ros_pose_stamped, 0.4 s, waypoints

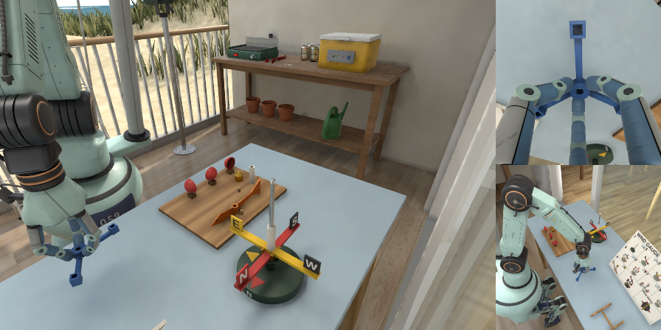R 276 -161 853, 0 -1 -100, -2 100 -1, 20, tips 0 -15 147, 16 9 147, -17 10 146. Base. Camera 758 -238 1240, -55 66 -51, 78 63 -2
pose: {position: {x: 0.2756, y: -0.1611, z: 0.8531}, orientation: {x: -0.010, y: 1.000, z: -0.003, w: 0.002}}
gripper: {position: 0.0195}
thumb: {thumb_x: 0.0000, thumb_y: -0.0155, thumb_z: 0.1468}
index: {index_x: 0.0159, index_y: 0.0095, index_z: 0.1471}
middle: {middle_x: -0.0167, middle_y: 0.0096, middle_z: 0.1458}
base: {forward: 0.0000, left: 0.0000, turn_left: 0.000}

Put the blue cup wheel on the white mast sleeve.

pose: {position: {x: 0.3521, y: -0.1328, z: 0.9195}, orientation: {x: -0.147, y: 0.989, z: 0.003, w: -0.001}}
gripper: {position: 0.0040}
thumb: {thumb_x: 0.0000, thumb_y: -0.0022, thumb_z: 0.1396}
index: {index_x: -0.0021, index_y: -0.0025, index_z: 0.1360}
middle: {middle_x: -0.0016, middle_y: 0.0018, middle_z: 0.1378}
base: {forward: 0.0000, left: 0.0002, turn_left: 0.000}
